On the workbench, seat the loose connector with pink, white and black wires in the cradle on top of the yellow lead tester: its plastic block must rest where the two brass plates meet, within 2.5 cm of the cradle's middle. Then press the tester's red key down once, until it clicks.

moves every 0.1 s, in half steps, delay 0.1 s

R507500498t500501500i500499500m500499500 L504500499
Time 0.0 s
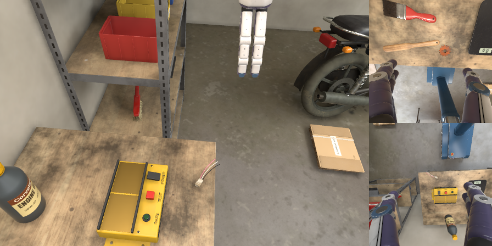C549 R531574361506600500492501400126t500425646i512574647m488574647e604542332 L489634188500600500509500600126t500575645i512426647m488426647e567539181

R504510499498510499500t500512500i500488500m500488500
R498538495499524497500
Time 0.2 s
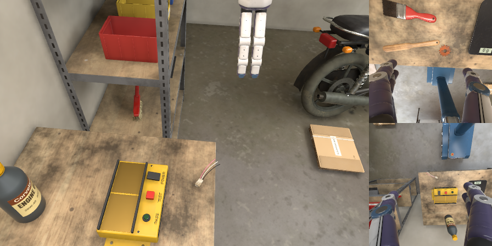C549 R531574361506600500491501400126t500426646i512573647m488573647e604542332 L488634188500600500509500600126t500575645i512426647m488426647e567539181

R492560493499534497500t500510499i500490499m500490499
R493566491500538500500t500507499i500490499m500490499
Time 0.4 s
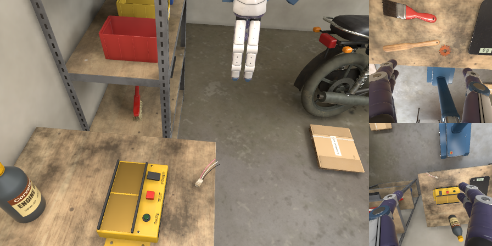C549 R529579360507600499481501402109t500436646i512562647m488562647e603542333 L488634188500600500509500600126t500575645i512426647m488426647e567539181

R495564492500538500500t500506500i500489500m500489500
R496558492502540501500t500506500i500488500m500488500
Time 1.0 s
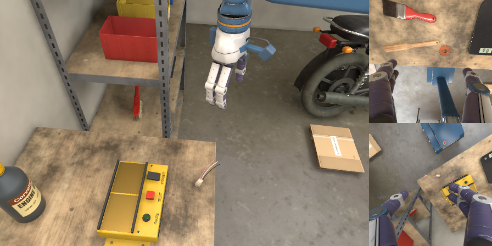C549 R525601358507600497442502419077t500448646i512542647m488542647e605546338 L488634188500600500509500600126t500575645i512426647m488426647e567539181

R499560491503538503500t500509500i500488500m500488500
R499560491502540505500t500509500i500488500m500488500
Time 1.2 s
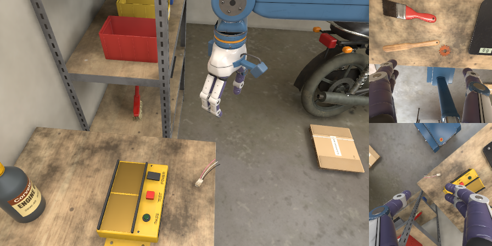C549 R524608357507600498431503427065t500453646i512535647m488535647e605548341 L488634188500600500509500600126t500575645i512426647m488426647e567539181

R499562491501540504500t500509500i500495500m500495500
R501562492501540504500t500511500i500495500m500495500
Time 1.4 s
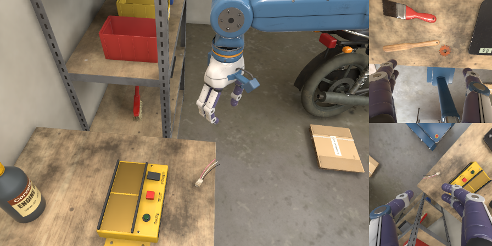C549 R523615356505600498421502438052t500459646i512528647m488528647e606549343 L488634188500600500509500600126t500575645i512426647m488426647e567539181

R503566492501540503500t500512500i500496500m500496500
R502568494501538503500i500499500m500499500
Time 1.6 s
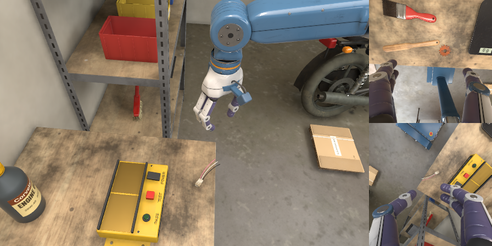C549 R522621355502600498413501450044t500465646i512527647m488527647e606551345 L488634188500600500509500600126t500575645i512426647m488426647e567539181

R502566494502538501500t500508498i500492498m500492498 L504498499
R502566494500538500500t500505500i500499500m500499500
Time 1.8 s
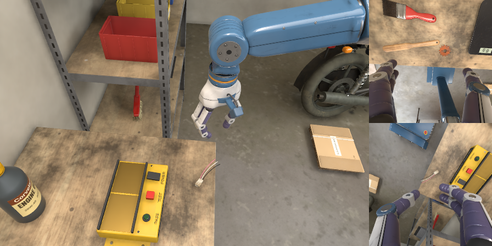C549 R521628354501600498407500463037t500471646i512525647m488525647e605554347 L488634188500600500509500600126t500575645i512426647m488426647e567539181

R502564494500538500500t500509498i500493499m500493499
R502564494500540500500t500517495i500488497m500488497
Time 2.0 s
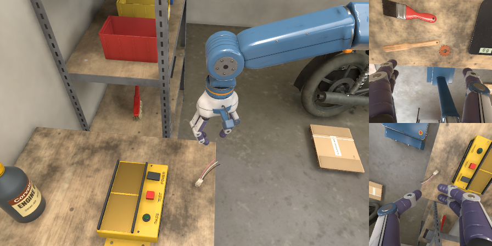C549 R520636353501600498403501476030t500475645i512522646m488522646e604556349 L488634188500600500509500600126t500575645i512426647m488426647e567539181

R502564494500540500500t500499501i500502501m500502501
R504564495502538501500
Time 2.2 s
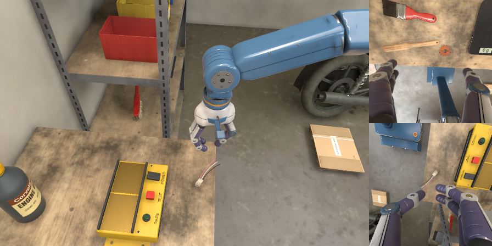C549 R519643352501600498400501491014t500484642i512516645m488516645e602558350 L489634188500600500509500600126t500575645i512426647m488426647e567539181

R504562495502538501500
R504564495502540501500
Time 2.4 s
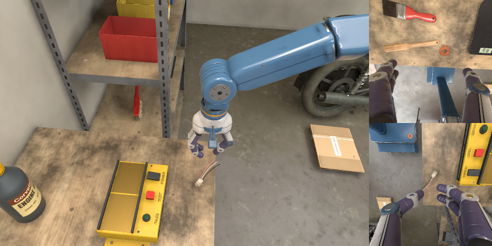C549 R518650352501600499400501505027t500477645i512522647m488522647e599559351 L488634188500600500509500600126t500575645i512426647m488426647e567539181

R504562495501538498500i500502500m500502500
R506564496501538498500
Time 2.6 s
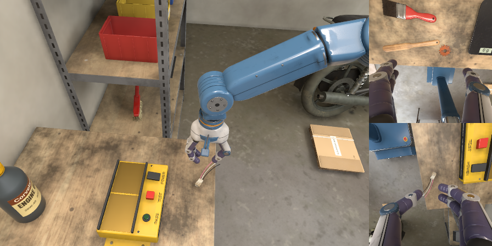C549 R518657351501600499402501520031t500475646i512523647m488523647e596561351 L489634188500600500509500600126t500575645i512426647m488426647e567539181

R505562498502538501500
R507562498502538501500
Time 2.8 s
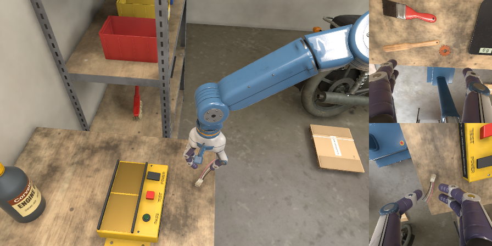C549 R517664350501600499406501533032t500475646i512524647m488524647e591562350 L488634188500600500509500600126t500575645i512426647m488426647e567539181

R508558501502536501500
R508550501502532501500
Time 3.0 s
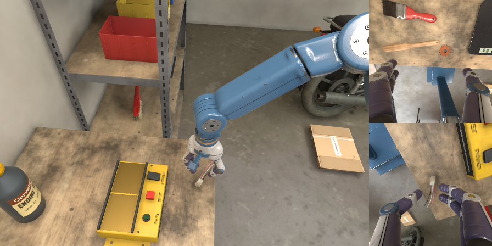C549 R516672350501600500411501546032t500475646i512524647m488524647e588564350 L488634188500600500509500600126t500575645i512426647m488426647e567539181

R510532502500522500500
R512512502
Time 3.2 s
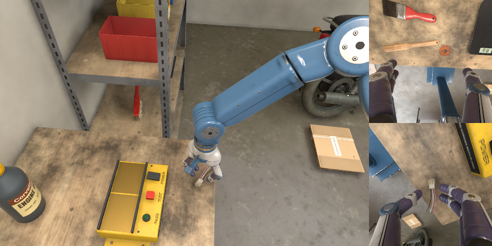C549 R516677350501600500417501555032t500475646i512524647m488524647e584566349 L488634188500600500509500600126t500575645i512426647m488426647e567539181

R512498502
hold
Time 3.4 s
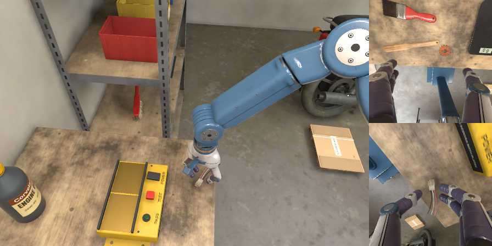C549 R516678350501600500418501557032t500475646i512524647m488524647e583567349 L488634188500600500509500600126t500575645i512426647m488426647e567539181

hold
hold
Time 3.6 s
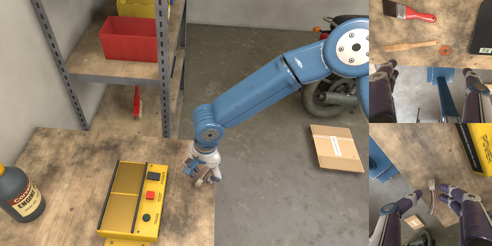C549 R516678350501600500418501557032t500475646i512524647m488524647e583567350 L489634188500600500509500600126t500575645i512426647m488426647e567539181

hold
R514496503
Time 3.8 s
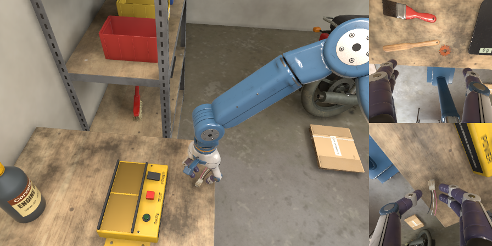C549 R516678350501600500418501557032t500475646i512524647m488524647e583567350 L488634188500600500509500600126t500575645i512426647m488426647e567539181

hold
hold
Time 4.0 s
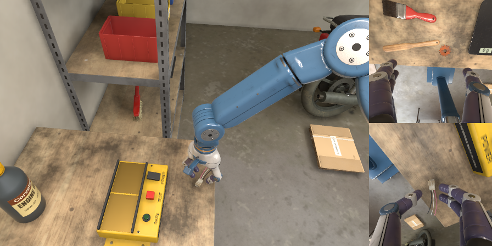C549 R516678350501600500418501557032t500475646i512524647m488524647e583567350 L488634188500600500509500600126t500575645i512426647m488426647e567539181

hold
hold
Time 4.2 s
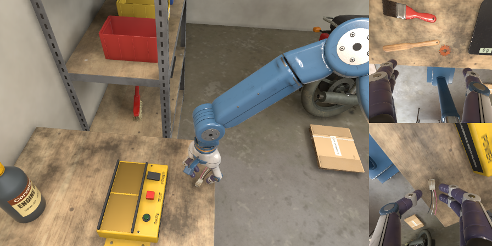C549 R516678350501600500418501557032t500475646i512524647m488524647e584567350 L489634188500600500509500600126t500575645i512426647m488426647e567539181

R510498502
R510502502
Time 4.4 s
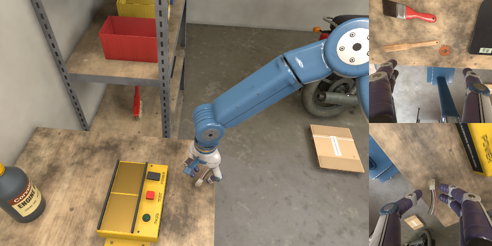C549 R516678350501600500418501557032t500475646i512524647m488524647e584567350 L488634188500600500509500600126t500575645i512426647m488426647e567539181

R510506502
R510508502500498500500
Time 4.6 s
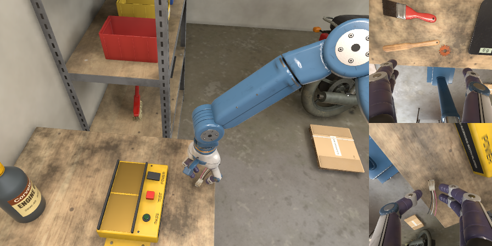C549 R516678350501600500418501557032t500475646i512524647m488524647e583567349 L488634188500600500509500600126t500575645i512426647m488426647e567539181

R510508502
R510508502
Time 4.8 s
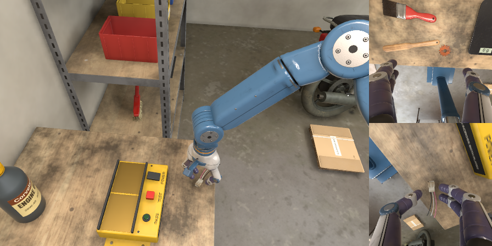C549 R516680350501600500417501556032t500475646i512524647m488524647e582567349 L488634188500600500509500600126t500575645i512426647m488426647e567539181

R510506502501500498500
R512506502501498498500
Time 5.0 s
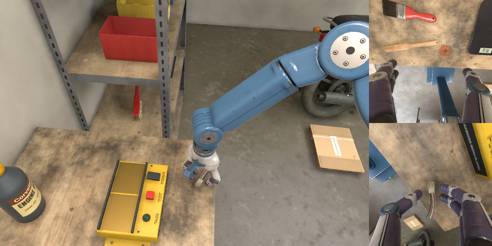C549 R515681350501600500417501556032t500475646i512524647m488524647e581568349 L488634188500600500509500600126t500575645i512426647m488426647e567539181

R512508502
R512508502
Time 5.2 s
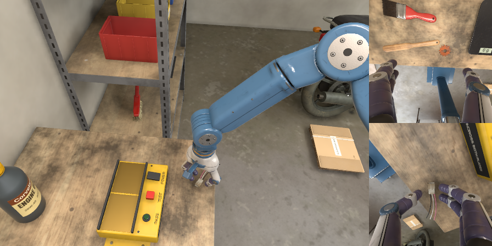C549 R515682350501600500416501555032t500475646i512524647m488524647e580568348 L488634188500600500509500600126t500575645i512426647m488426647e567539181

R512506502
R512506502
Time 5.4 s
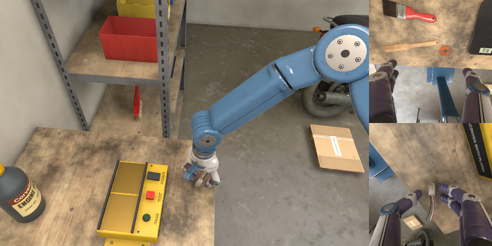C549 R515683350501600500416501555032t500475646i512524647m488524647e579569348 L488634188500600500509500600126t500575645i512426647m488426647e567539181

R512506502
R512508502
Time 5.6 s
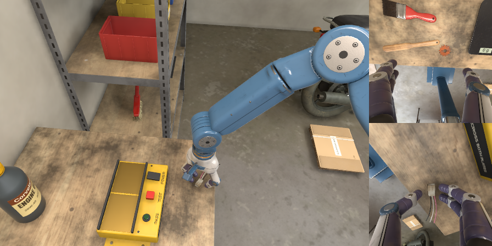C549 R515684350501600500416501555032t500475646i512524647m488524647e579569348 L489634188500600500509500600126t500575645i512426647m488426647e567539181

R511508504
R511506504
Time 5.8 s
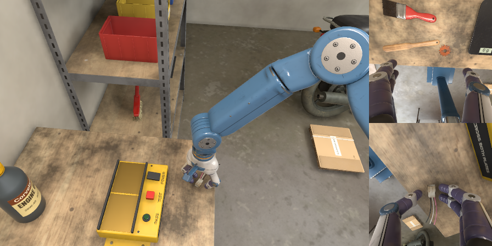C549 R515685350501600500416501555032t500475646i512524647m488524647e578569348 L488634188500600500509500600126t500575645i512426647m488426647e567539181

R512496502 L504500499
hold
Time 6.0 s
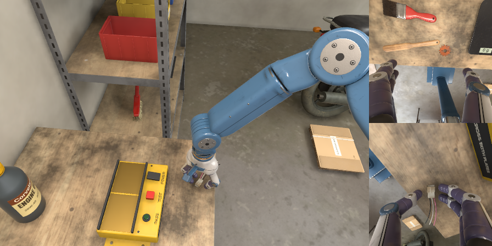C549 R515686350501600500416501555031t500475646i512524646m488524646e578570348 L489634188500600500509500600126t500575645i512426647m488426647e567539181

hold
hold
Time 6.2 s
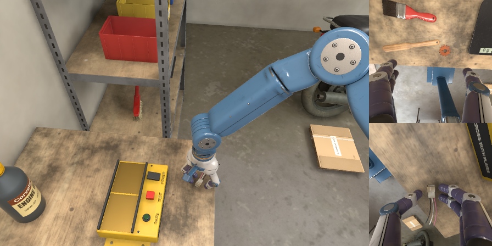C549 R515686350501600500416501555032t500475646i512524647m488524647e578570348 L489635188500600500509500600126t500575645i512426647m488426647e567539181

hold
hold
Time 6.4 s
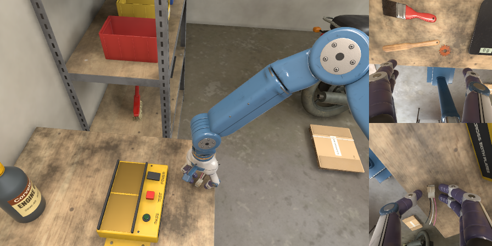C549 R515686350501600500416501555032t500475646i512524647m488524647e578570348 L489635188500600500509500600126t500575645i512426647m488426647e567539181

R512498502t500504500i500496500m500496500
R510500502t500506500i500495500m500495500
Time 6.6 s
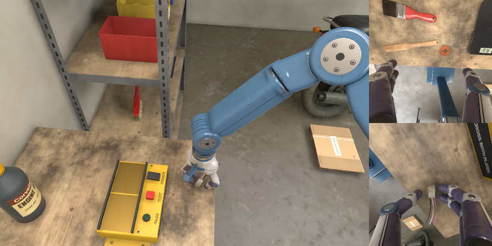C549 R515686350501600500416501555032t500475646i512524647m488524647e578570348 L489635188500600500509500600126t500575645i512426647m488426647e567539181

Rt500506500i500495500m500495500
R513500500t500506500i500495500m500495500 L504498499
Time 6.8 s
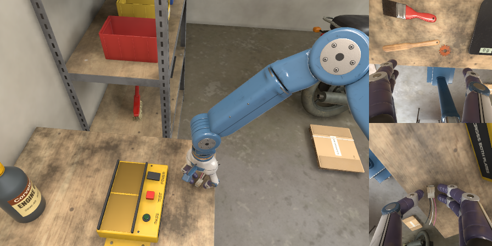C549 R515686350501600500416501555024t500479646i512521647m488521647e578570348 L489635188500600500509500600126t500575645i512426647m488426647e567539181

Rt500506500i500495500m500495500
Rt500506500i500495500m500495500
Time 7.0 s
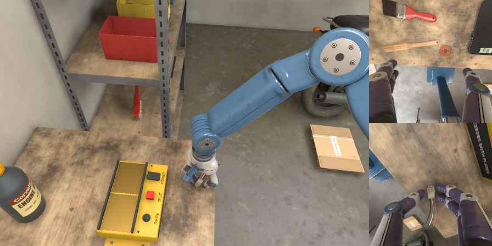C549 R515686349501600500416501555019t500482646i512519647m488518647e577570348 L489635188500600500509500600126t500575645i512426647m488426647e567539181

Rt500506500i500495500m500495500
Rt500504500i500495500m500495500
